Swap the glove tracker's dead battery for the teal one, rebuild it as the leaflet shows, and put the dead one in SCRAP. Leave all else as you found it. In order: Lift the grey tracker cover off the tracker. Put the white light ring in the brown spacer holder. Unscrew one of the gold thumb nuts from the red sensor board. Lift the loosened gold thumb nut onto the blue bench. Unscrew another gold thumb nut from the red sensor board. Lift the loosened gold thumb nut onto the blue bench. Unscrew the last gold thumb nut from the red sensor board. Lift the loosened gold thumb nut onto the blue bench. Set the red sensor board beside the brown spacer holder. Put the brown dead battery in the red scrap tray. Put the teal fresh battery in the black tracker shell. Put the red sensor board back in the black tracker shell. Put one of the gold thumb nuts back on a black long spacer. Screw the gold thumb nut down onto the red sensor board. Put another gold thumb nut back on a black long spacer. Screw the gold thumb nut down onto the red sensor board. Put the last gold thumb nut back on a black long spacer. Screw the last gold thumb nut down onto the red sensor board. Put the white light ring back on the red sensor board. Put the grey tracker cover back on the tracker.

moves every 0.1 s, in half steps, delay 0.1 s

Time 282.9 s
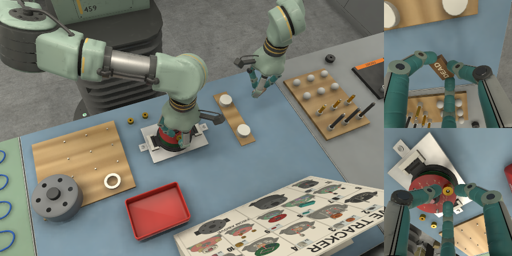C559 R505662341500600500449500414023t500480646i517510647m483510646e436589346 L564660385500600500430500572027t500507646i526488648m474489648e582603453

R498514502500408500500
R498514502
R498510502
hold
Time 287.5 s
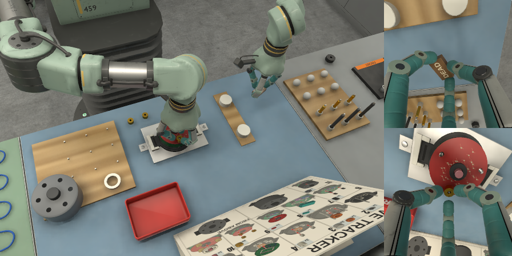C559 R505662341500600500594500534020t500482646i516510647m485510646e435598343 L564660385500600500430500572027t500507646i527488648m474489648e582603453

R498498502500362500500
R498498502500364500500
R498498502500364500500
R498496502500362500500
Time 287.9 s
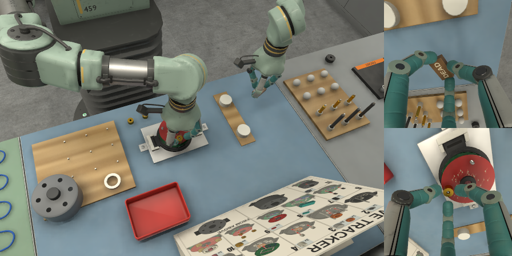C559 R505662341500600500530500596023t500480647i517510647m483510647e435594344 L564660385500600500430500572027t500507646i527488648m474489648e582603453

R496498502500362500500
R496498502500362500500
R496498502500364500500
R498496502500364500500
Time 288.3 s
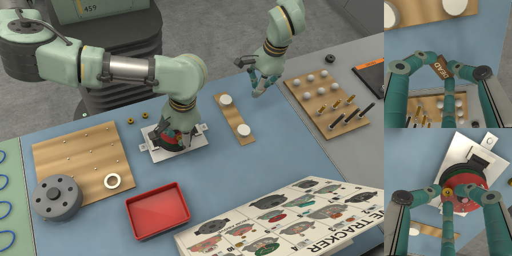C559 R505662341500600500449500586023t500480647i517510647m483510647e435592344 L564660385500600500430500572027t500507646i527488648m474489648e582603453

R498496502500362500500
R498498502500362500500
R496498502500362500500
R496498502500364498500
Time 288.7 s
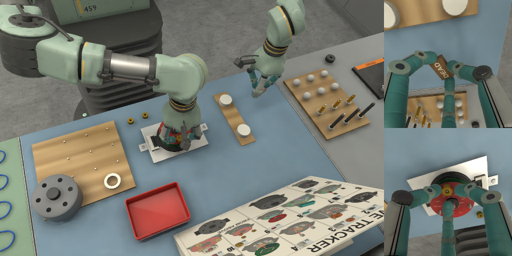C559 R505662341500600500405500531023t500480647i517510647m483510647e436591345 L564660385500600500430500572027t500507646i527488648m474489648e582603453

R496498500500362498500
R498498502500362500500
R498498502500362500500
R498500502500364500500
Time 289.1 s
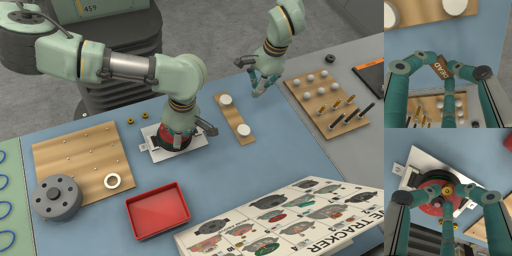C559 R505662341500600500419500442023t500480647i517510647m483510647e436589345 L564660385500600500430500572027t500507646i527488648m474489648e582603453

R498506502500364500500
R496512502500370500500
R498514502500408500500
R496514502
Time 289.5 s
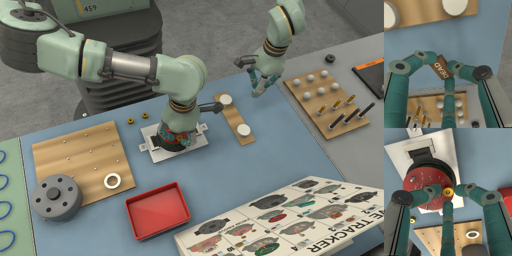C559 R505663341500600500485500401023t500480647i517510647m483510647e436589345 L564660385500600500430500572027t500507646i527488648m474489648e582603453

R498510502
hold
R496500502500500500500
Rt500498500
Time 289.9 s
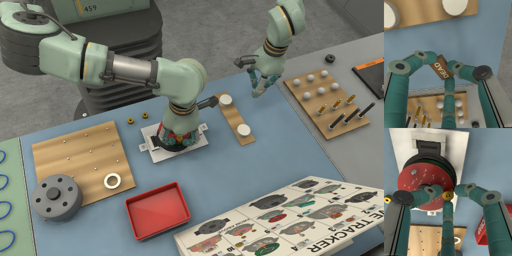C559 R506665341500600500497500400023t500481646i517510647m483510647e437590345 L564660385500600500430500572027t500507646i527488648m474489648e582603453

hold
Rt500503501i496498500m504498500
Rt500502500i497498499m504498499
R498498502500504500500t500505498i493495496m508496496
R498498502500510498500t500509496i488493494m512493494
R498498502500516498500t500506498i492495497m507496497
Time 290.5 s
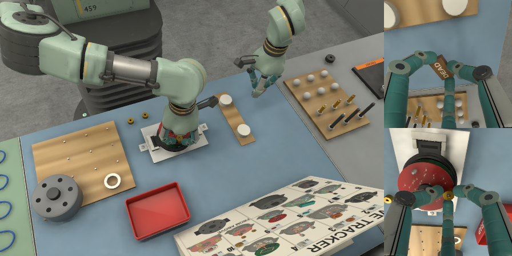C559 R505665341500600500495500400015t500484646i514508646m488507645e437590345 L564660385500600500430500572027t500507646i527488648m474489648e582603453

R498496502500530498500m505497498
R498496502500546500500
R498498500500570500500
R498498500500590500500e504512500
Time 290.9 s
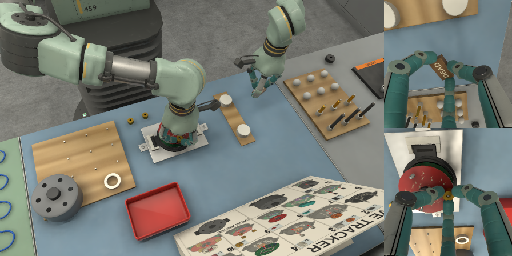C559 R506665341500600500475500403014t500485646i513507646m488507645e436591345 L564660385500600500430500572027t500507646i527488648m474489648e582603453

R496498500500602500500
R496498502500606500500
R496498502500608500500i492498496m505495497
R496498502500602500500
